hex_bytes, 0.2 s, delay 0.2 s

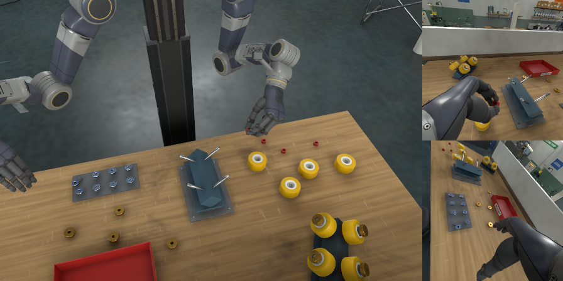R -515 717 506, 0 100 0, 86 0 -51, 96, tips 15 -12 123, 21 106 124, 4 106 125, -13 107 122, -28 104 102. L 113 712 652, -59 77 -23, -33 3 94, 6, tips 15 -36 124, 24 -58 126, 6 -55 125, -10 -43 55, -22 -42 51. Base. Camera 870, 0 76 65, 100 0 0

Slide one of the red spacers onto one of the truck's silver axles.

8008008008008008000008008008008008008008008008008008008008008008008AB7D9902802862814FFF800800800800800800800800800800800800800800800800800800
